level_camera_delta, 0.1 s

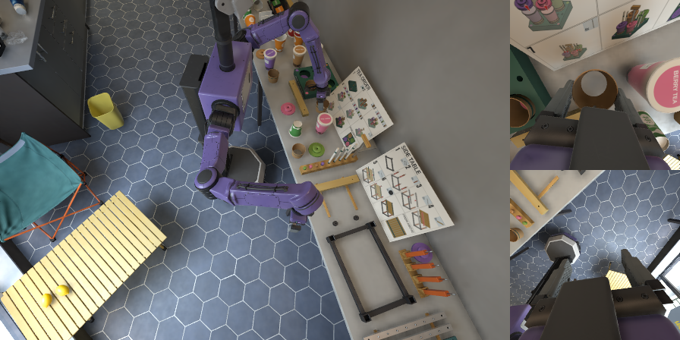R 140 833 194, 0 100 0, -17 0 -99, 94. L 414 1155 968, 25 97 -8, -30 0 -95, 76. Base. Camera 1264, 0 91 41, 100 0 0

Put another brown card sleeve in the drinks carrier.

R500500500 L500490500500500500497 B500500500
